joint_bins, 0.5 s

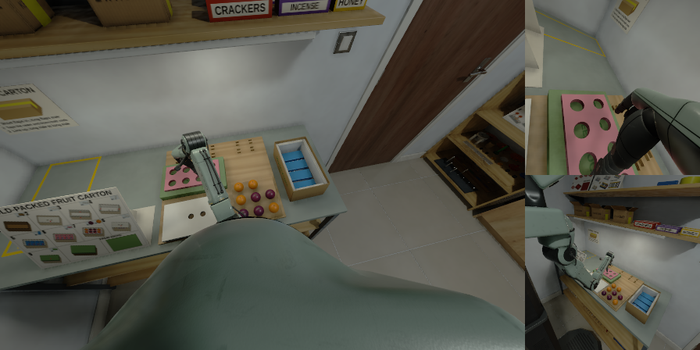R joints -16 24 96 17 -87 -25, 652 237 118, 0 0 -100, 72 70 0, 82, tips 19 -13 148, 20 125 148, 8 52 90, -13 48 80. Torso joints 626. Base. Head -12 57. Camera 98 -14 812, 53 -11 -84, -20 -98 0

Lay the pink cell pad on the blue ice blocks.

127 125 124 128 135 127 129 128 141 129 128 113 129 128 128 128 128 128 128 128 128 128 128 128 128
